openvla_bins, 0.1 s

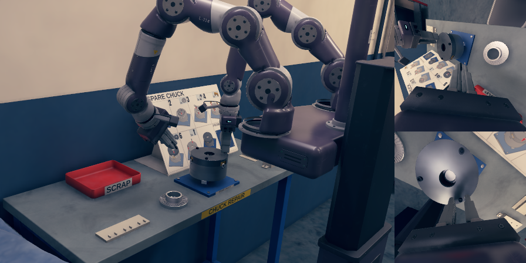R 96 55 1451, -7 95 31, 1 -31 95, 23. L -81 35 1273, 42 54 73, -52 80 -30, 4. Base. Camera 616, 7 -95 -30

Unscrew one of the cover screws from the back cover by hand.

128 129 128 128 128 128 47 128 128 128 128 128 128 0 128 128 128
